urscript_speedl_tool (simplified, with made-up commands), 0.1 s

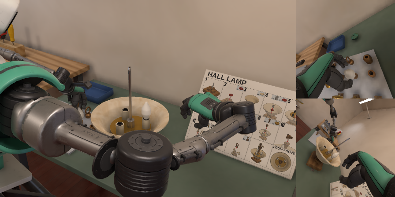R 138 513 826, -10 81 57, -62 -50 60, 28, tips 15 25 124, 24 68 125, 6 69 125, -10 40 66, -21 39 60. L -284 701 1196, 0 100 0, -20 0 -98, 45, tips 15 -17 124, 24 -78 125, 6 -78 125, -10 -40 65, -21 -40 59. Base. Camera 1504, 1 47 88, 100 -1 0

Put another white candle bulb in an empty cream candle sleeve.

right: speedl(in_tool([0.000, 0.000, 0.000, 0.00, 0.00, 0.00]), a=5)
right: rq_move(179)
right: set_thumb([0.000, 0.000, 0.000])
right: set_index([0.000, 0.000, 0.000])
right: set_middle([0.000, 0.000, 0.000])
right: set_ring([0.000, 0.000, 0.000])
right: set_little([0.000, 0.000, 0.000])
left: speedl(in_tool([0.008, 0.006, 0.060, 0.00, 0.00, 0.00]), a=5)
left: rq_move(129)
left: set_thumb([0.000, 0.000, 0.000])
left: set_index([0.000, 0.000, 0.000])
left: set_middle([0.000, 0.000, 0.000])
left: set_ring([0.000, 0.000, 0.000])
left: set_little([0.000, 0.000, 0.000])
set_base([0.000, 0.000, 0.00])
